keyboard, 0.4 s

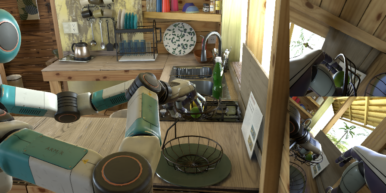R 102 372 888, 37 85 38, 59 -53 61, 63, tips 15 8 122, 24 87 123, 6 87 123, -8 31 78, -18 33 70. L 166 481 1088, 44 83 34, -90 38 22, 36, tips 15 -19 122, 24 -69 123, 6 -70 123, -8 -29 65, -17 -31 57. Camera 757, -2 35 94, 100 6 0

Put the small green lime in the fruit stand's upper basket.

L> f1 w1 z9 thumb 0 7 0 index -1 -9 0 middle 0 -9 0 ring 0 0 3 little 0 0 2
